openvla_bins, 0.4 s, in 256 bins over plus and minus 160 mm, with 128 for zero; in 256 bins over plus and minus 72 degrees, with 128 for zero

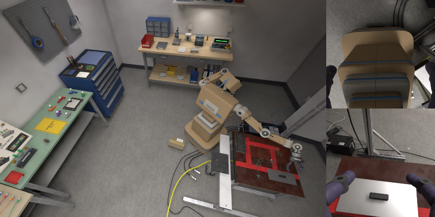R 1218 585 1357, -9 99 5, -99 -10 12, 75, tips 0 -46 146, 0 46 146. L 873 -106 1936, -3 66 75, 62 61 -50, 126, tips 0 75 146, 0 -74 147. Base. Camera 1673, -4 -62 -78

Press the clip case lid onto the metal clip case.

128 131 132 128 129 128 151 128 128 128 128 128 128 128 132 133 128 128 128 255 128 128 128 128 128 128 128 128 128
